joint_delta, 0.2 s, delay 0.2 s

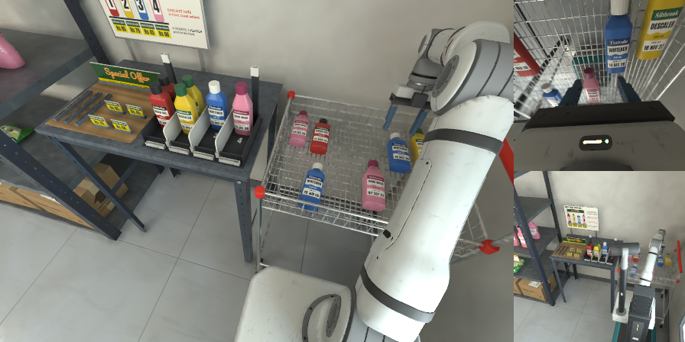R joints 10 41 70 -3 89 -10, 625 -111 934, -33 1 -94, 1 -100 -1, 67. Torso joints 389. Base. Camera -4 170 1413, 59 16 -79, 27 -96 0

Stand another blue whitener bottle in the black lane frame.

R530594383477544467500
